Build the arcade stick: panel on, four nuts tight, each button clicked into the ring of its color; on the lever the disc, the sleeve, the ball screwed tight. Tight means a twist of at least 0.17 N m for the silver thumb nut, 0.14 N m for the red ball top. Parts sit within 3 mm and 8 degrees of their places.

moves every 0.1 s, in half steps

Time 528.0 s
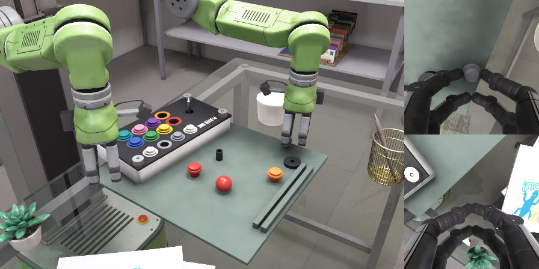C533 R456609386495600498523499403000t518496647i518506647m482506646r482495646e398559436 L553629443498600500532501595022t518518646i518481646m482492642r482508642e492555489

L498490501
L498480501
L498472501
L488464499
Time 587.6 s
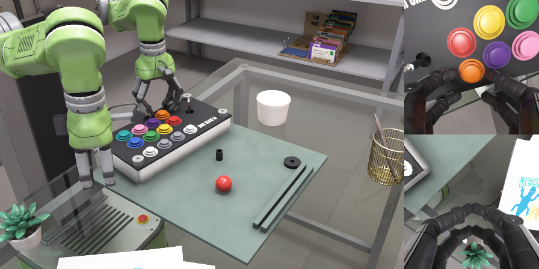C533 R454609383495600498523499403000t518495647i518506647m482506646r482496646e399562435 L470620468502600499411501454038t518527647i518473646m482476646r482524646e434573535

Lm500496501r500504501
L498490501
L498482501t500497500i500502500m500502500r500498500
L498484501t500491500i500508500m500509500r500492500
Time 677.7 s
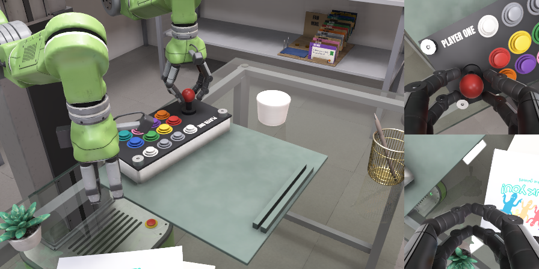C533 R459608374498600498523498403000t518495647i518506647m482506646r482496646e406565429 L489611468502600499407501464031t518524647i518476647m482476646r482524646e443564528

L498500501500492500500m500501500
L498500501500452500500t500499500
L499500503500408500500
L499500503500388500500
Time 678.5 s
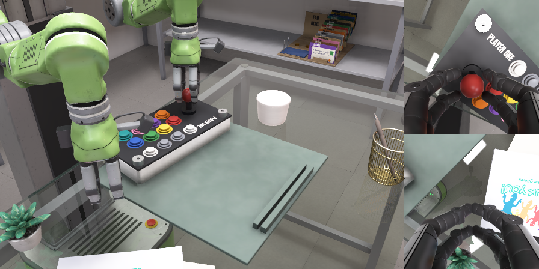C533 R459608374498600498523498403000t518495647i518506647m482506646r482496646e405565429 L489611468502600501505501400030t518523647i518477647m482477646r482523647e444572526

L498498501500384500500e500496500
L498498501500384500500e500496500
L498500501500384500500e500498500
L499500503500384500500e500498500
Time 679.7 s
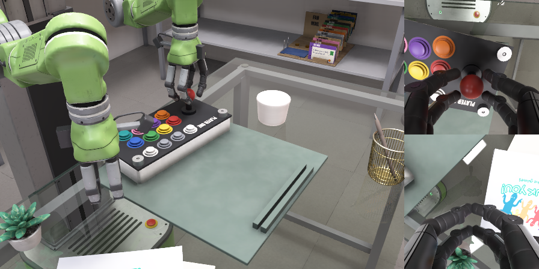C533 R459608374498600498523498403000t518495647i518506647m482506646r482496646e405564429 L490611469498600500544501590030t518523647i518477647m482477646r482523647e445572526

L499498503
hold
hold
L498500501500500500500
hold
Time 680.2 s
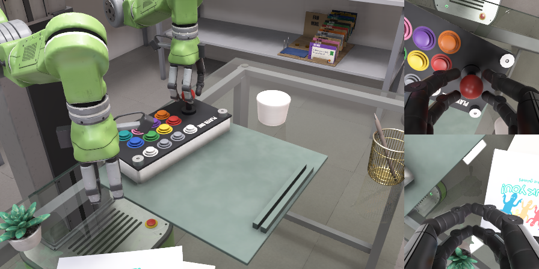C533 R459608374498600498523498403000t518495647i518506647m482506646r482496646e405564429 L489611469498600500534501594030t518523647i518477647m482477646r482523647e445572526

Lt500494500i500506500m500505500r500495500
hold
Lt500494500i500506500r500495500
Lt500494500i500506500m500505500r500495500
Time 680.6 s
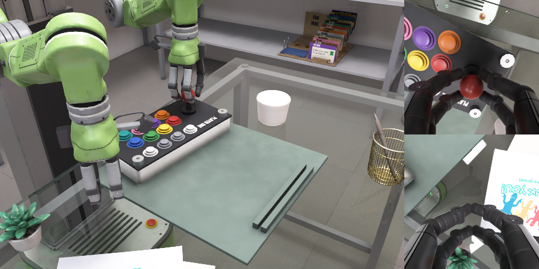C533 R459608374498600498523498403000t518495647i518506647m482506646r482496646e405564429 L489611469498600500534501594018t518516647i518483647m482481646r482518647e445572526

Lt500494500i500506500r500495500
Lt500494500i500506500m500505500r500495500
Lt500500499i500503500m500500499r500499500
Lt500492496i500510495m500510496r500490496
Lt500486493i500520490m500519491r500480491
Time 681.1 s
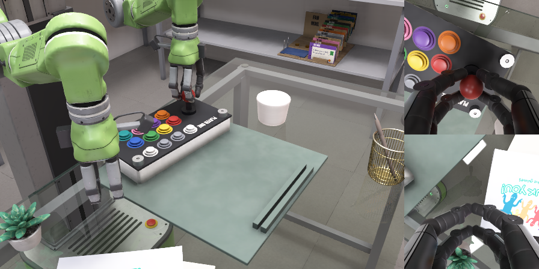C533 R459608374498600498523498403000t518495647i518506647m482506646r482496646e405564429 L489611469498600500534501594010t518513647i518487647m482484646r482516647e445572526

Lt500483492i500522488m500523490r500477489
Lt500488495i500517492m500517493r500483492
hold
hold
L499496503500534500500
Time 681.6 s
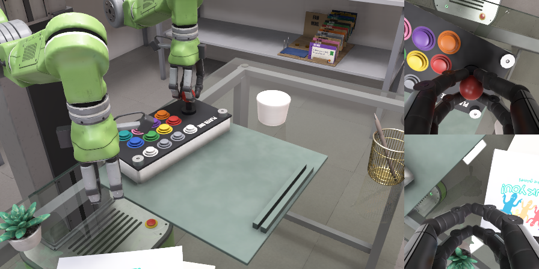C533 R459608374498600498523498403000t518495647i518506647m482506646r482496646e405564429 L489611469498600500538501593005t519510646i518489646m482486645r482513646e445572526

L499496503500566500500
L498496501500578500500i500518492m500517493r500482492
L498494501498574501500t499488494i500520490m500520491r500480490
L498494501498546501500t499486493i500523489m500522490r500477489
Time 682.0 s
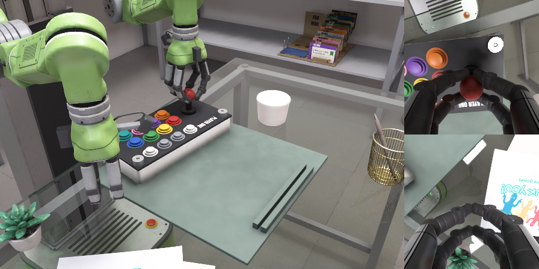C533 R459608374498600498523498403000t518495647i518506647m482506646r482496646e405564429 L490611469498600501580501560005t519510646i518489646m482487645r482513646e444569527

Lt499485492i500524488m500523489r500476488
Lt499488494i500520491m500519492r500480491
Lt499490496i501516493m501515494r501483493
L498494501499506498500
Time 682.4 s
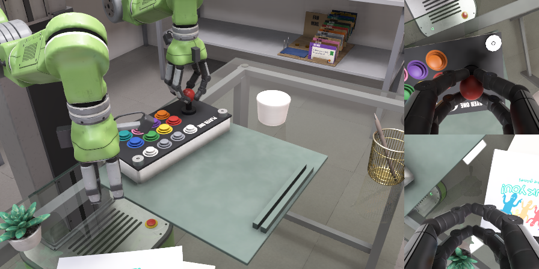C533 R459608374498600498523498403000t518495647i518506647m482506646r482496646e405564429 L490611469498600501582501558005t519510646i518489646m482487645r482513646e444569527

L498496501499534498500i501516492r501483492e501502497
L501496502500562500500i501516492m501515493r501483492
L501496502500576500500e503498496
L501496502500572500500t499488494i501519491m501518492r501480491
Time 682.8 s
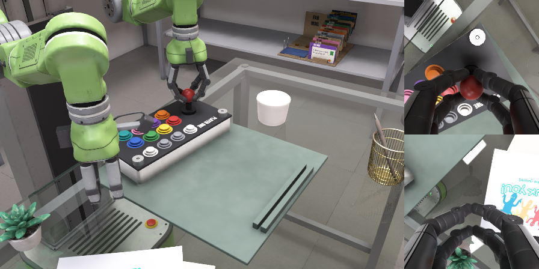C533 R459608374498600498523498403000t518495647i518506647m482506646r482496646e405564429 L490611469499600502599501515005t519509646i518489646m482486645r482513646e444569527

L500494500500544500500t499487493i501521489m501521490r501478489
L500494500500516500500t498485492i501524487m501523488r501476487
Li501524488m501523489r501476488
Li501524487m501523489r501476488
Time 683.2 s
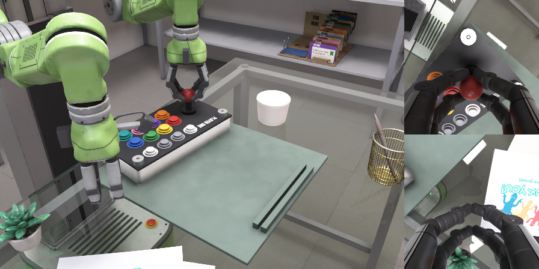C533 R459608374498600498523498403000t518495647i518506647m482506646r482496646e405564429 L490611468499600502600501501004t519509646i518489646m482487645r482513645e444568527

L498494501499504498500i501524487m501523489r501477488
L498494501499532498500
L498494501500562500500
L498494501500576500500
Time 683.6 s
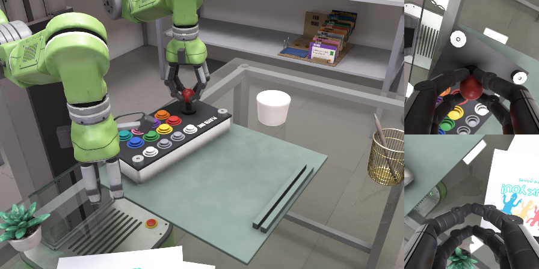C533 R459608374498600498523498403000t518495647i518506647m482506646r482496646e405564429 L490611468499600502595501470004t519509646i518489646m482487645r482513645e444567527

L498496501500574500500i501523488m501523489r501477488
L498496501500546500500i501523488m501523489r501477488
Li501524487m501523489r501477488e504532495
Lt499488494i501520490m501519491r501480490
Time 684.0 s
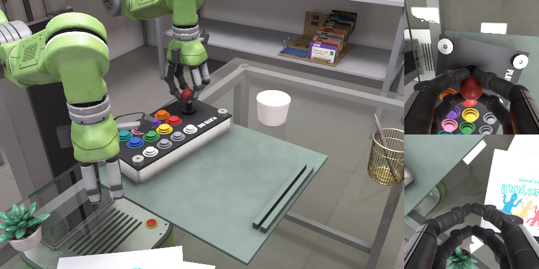C533 R459608374498600498523498403000t518495647i518506647m482506646r482496646e405564429 L490611468500600502584501445004t519509646i518489646m482487645r482513646e444565528

Lt498491496i501516492m501515493r501484493e504536495
Li502516492m502516493r502484493
Li502516492m502516493r502484493
L498496501499506498500i502516492m502516493r502483492
Re500498500 L498496501500534500500i502516492m502516493r502483492e502510499
L498494501500562500500i502516492m502516493r502483492
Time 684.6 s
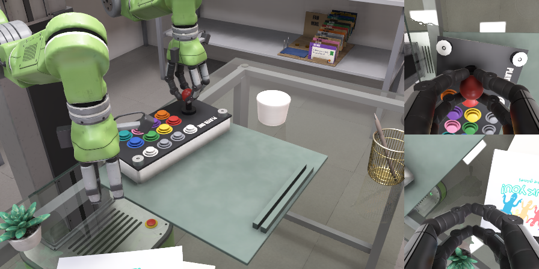C533 R459608374498600498523498403000t518495647i518506647m482506646r482496646e405564429 L490611468501600502577501436004t519510646i518489646m482487645r482513646e444566528

L498494501500576500500i502516492m502516493r502483492
L498494501500574500500i502516492m502515493r502483492
L496494502498546501500t498489495i502519491m502518492r502480491
Lt499486493i500521489m500520491r500478490
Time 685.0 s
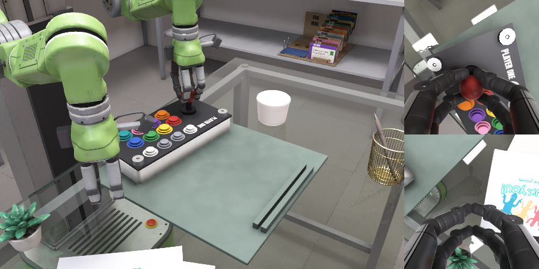C533 R459608374498600498523498403000t518495647i518506647m482506646r482496646e405564429 L490611468501600502539501408004t519509646i518489646m482487645r482513646e443565528

Lt499484492i500524488m500522489r500476488
hold
L498494501500506500500t499485492
Re502498499 L498494501500532500500e504508495
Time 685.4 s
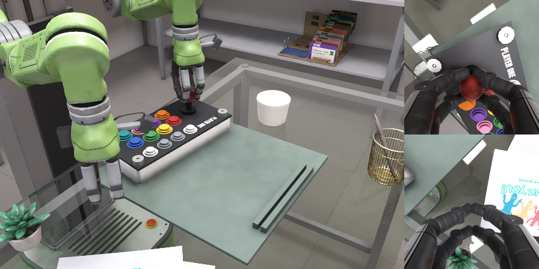C533 R459608374498600498523498403000t518495647i518506647m482506646r482496646e405564429 L489611468501600501537501407003t520509646i518489646m482488645r482513646e443565528

Re502496499 L498494501500554500500e504514495
L498492501500540500500
L499492498500516500500
hold
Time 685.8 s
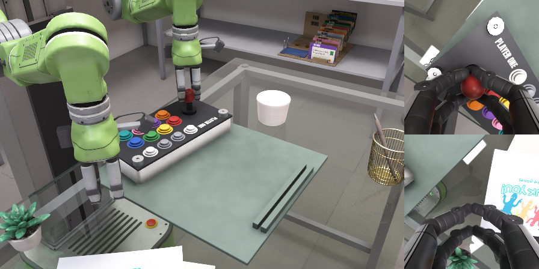C533 R459608374498600498523498403000t518495647i518506647m482506646r482496646e405564429 L489612468501600501512501401002t522507645i518489646m482492644r482512646e444567528

Lt496485493i500526487m500519490r500475488
L496492502
Lt497486493i500525487m500518490r500476488
Rt500501498i500495497m500496497r500503497 Lt497494496i500515493m500509495r500486493
Rt500485500i500513500m500513500r500486500 Lt497511500i500495499m500490500r500505499
Rt500475500i500525500m500524500r500474501 Lt497521501i500481500m500478502r500518501
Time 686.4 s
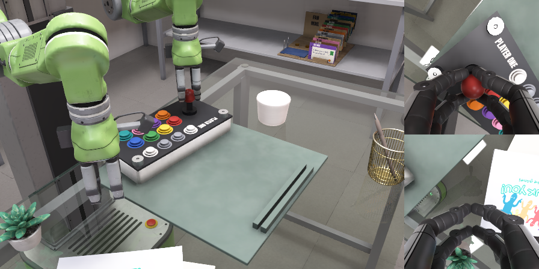C533 R459608374498600498523498403000t518492647i518507646m482508646r482493645e405564429 L489611468502600501512501401005t522509645i518488646m482491645r482514646e444567528

Ri500525501m500524501r500475501 Lt497523502i500479501m500475502r500520501
Rt500486499 L496496502500502500500t497522501i500482501r500519501
Lt499509500i500492500m500492500r500508500
Rt500498500r500497500 Lt500501500i500498500m500499500r500501500
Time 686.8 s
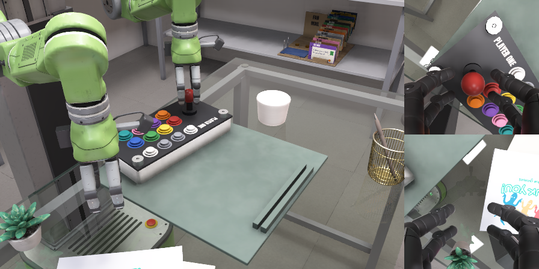C533 R459608374498600498523498403046t518469646i518531647m482531647r482469646e405564429 L489610468502600501511501401051t518535647i518467647m482467647r482534647e444567528

hold
L499490503t500498500
L501480502
L511470499
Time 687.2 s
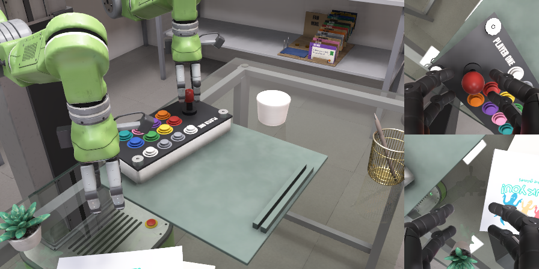C533 R459608374498600498523498403047t518468647i518532647m482532647r482468646e405564429 L489608468501600501511501401049t518532647i518468647m482468647r482532647e444566527

L528466497
L556482495
L578500493
L579514492
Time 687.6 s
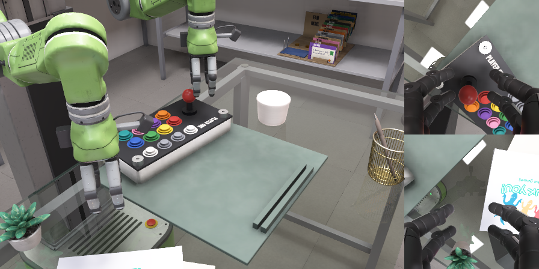C533 R459608374498600498523498403047t518468647i518532647m482532647r482468646e405564429 L501605467501600501511501401048t518532647i518468647m482468647r482532647e451565520

L569520493
L547516495
L526512498
L511506499
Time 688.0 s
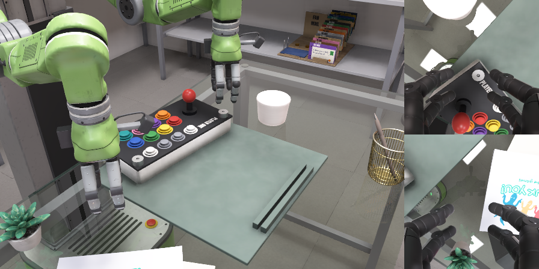C533 R459608374498600498523498403047t518468647i518532647m482532647r482468646e405564429 L512609465501600501511501401048t518532647i518468647m482468647r482532647e457567515

hold
hold
hold
hold
hold
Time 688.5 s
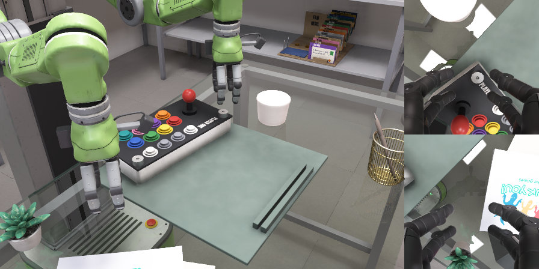C533 R459608374498600498523498403047t518468647i518532647m482532647r482468646e405564429 L513609465501600501511501401048t518532647i518468647m482468647r482532647e458567515

L499502503
hold
hold
hold
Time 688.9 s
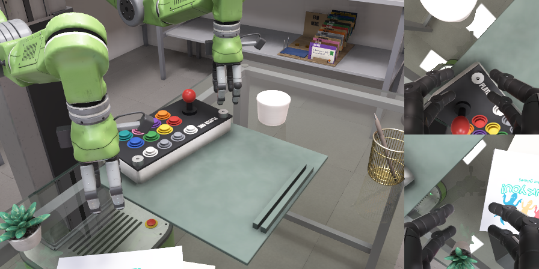C533 R459608374498600498523498403047t518468647i518532647m482532647r482468646e405564429 L513609465501600501511501401048t518532647i518468647m482468647r482532647e457567515

hold
hold
hold
hold
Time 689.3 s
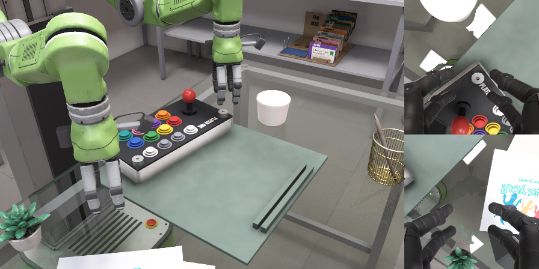C533 R459608374498600498523498403047t518468647i518532647m482532647r482468646e405564429 L513609465501600501511501401048t518532647i518468647m482468647r482532647e457567515

hold
hold
hold
hold
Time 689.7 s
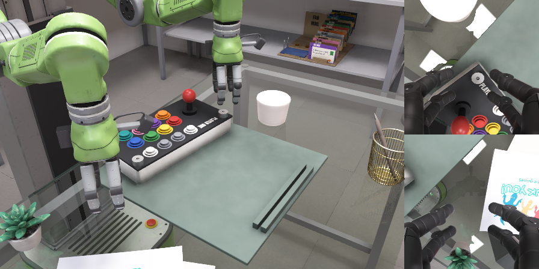C533 R459608374498600498523498403047t518468647i518532647m482532647r482468646e405564429 L513609465501600501511501401048t518532647i518468647m482468647r482532647e457567515

done
